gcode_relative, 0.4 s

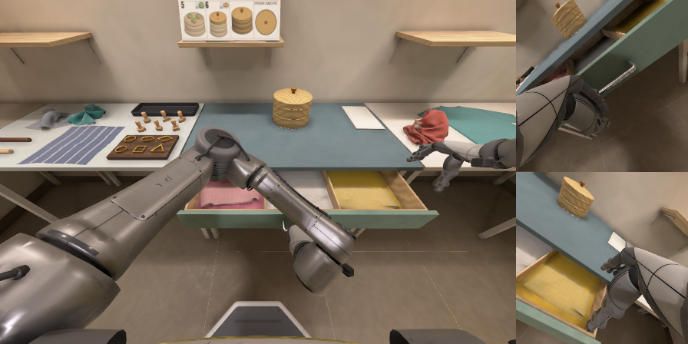R 503 -518 919, 10 1 -100, 100 0 10, 104, tips 9 -10 133, 24 109 136, 6 112 135, -12 113 131. L 358 -140 706, 6 1 -100, -100 0 -6, 10, tips 16 -38 135, 25 -63 135, 7 -63 135, -11 -63 132. Base. Head 0 46. Camera 133 -4 1304, 70 0 -72, 0 -100 0

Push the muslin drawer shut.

T2 G91 G1 X32.8 Y-1.4 Z-0.1 A0.2 B-5.2 C-0.1 S12.4
T2 M100 (middle) 0.7 -0.9 -0.5
